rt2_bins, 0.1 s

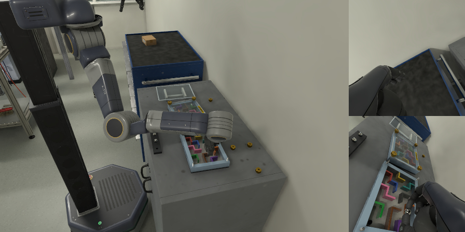R 387 -521 59, 5 -3 -100, 52 86 0, 3, tips 17 34 106, 19 58 108, 6 45 64, -10 42 57, -22 41 52. L 398 310 383, 0 0 -100, -100 0 0, 96, tips 15 12 123, 21 -106 124, 4 -106 125, -13 -107 122, -28 -104 102. Base. Camera 17 -979 643, 36 72 -60, 90 -44 0

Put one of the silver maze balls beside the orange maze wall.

0 136 121 125 128 128 129 255 128 128 128 128 128 128 128 128 128 128 128 128 128 128 128 128 128 128 128 128 128 0 128 128 128 128 128 128 128 128 128 128 128 128 128 128 128 128 128 128
